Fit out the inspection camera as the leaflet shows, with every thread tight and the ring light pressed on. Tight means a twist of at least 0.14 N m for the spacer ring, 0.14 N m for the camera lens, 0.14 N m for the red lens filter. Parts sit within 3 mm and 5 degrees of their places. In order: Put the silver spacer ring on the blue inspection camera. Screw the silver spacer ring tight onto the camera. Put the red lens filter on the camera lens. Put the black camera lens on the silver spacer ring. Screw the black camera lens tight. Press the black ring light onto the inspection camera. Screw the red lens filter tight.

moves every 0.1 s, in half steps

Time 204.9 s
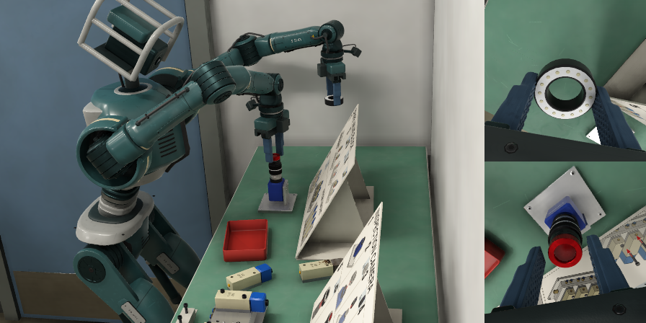C523 R506695698500600500550500587044e472617635 L555677757500600500518500402055e491639792

R501498502500390500500
R500500500500390500500
R500500500500388500500
R500500500500388500500
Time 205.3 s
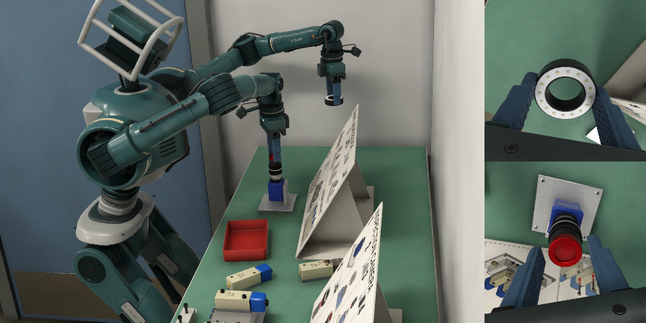C523 R506695698500600500467500594044e476623631 L555677757500600500518500402055e491639792

R500500500500390500500
R500500500500390500500
R500500500500390500500e508518493
R500500500500392500500
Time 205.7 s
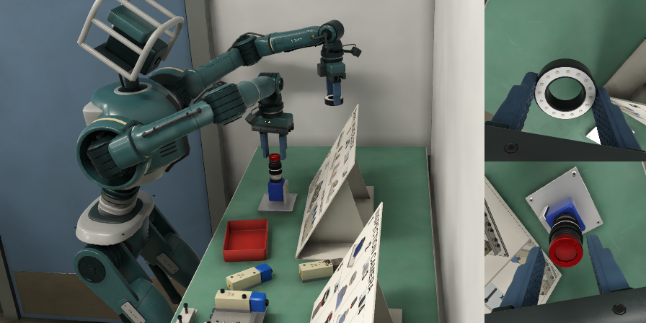C523 R506695699500600500408500538044e478629629 L556676757500600500518500402055e491639792

R500500500500388500500
R500500500500390500500
R500500500500390500500
R500500500500390500500
